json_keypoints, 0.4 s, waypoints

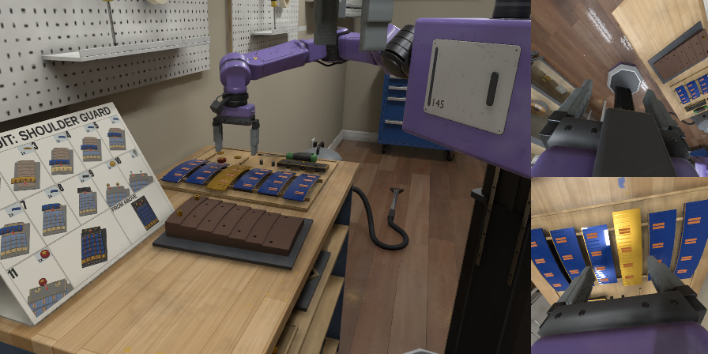R 427 -473 108, 0 -1 -100, 78 -63 0, 94. L 485 157 435, 0 0 -100, 0 -100 0, 94. Base. Camera 762 610 462, -34 -87 -36, -93 36 1
{"right": {"points": [427.5, -472.7, 228.4, 382.8, -437.5, 108.4, 471.5, -509.2, 108.5]}, "left": {"points": [484.8, 157.1, 554.7, 484.9, 100.0, 434.7, 484.8, 214.0, 434.6]}, "base": [0.0, 0.0, 0.000]}

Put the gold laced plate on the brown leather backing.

{"right": {"points": [426.1, -482.3, 223.4, 383.2, -444.4, 103.5, 467.6, -521.1, 103.2]}, "left": {"points": [484.8, 157.3, 554.6, 484.8, 100.3, 434.6, 484.8, 214.3, 434.6]}}
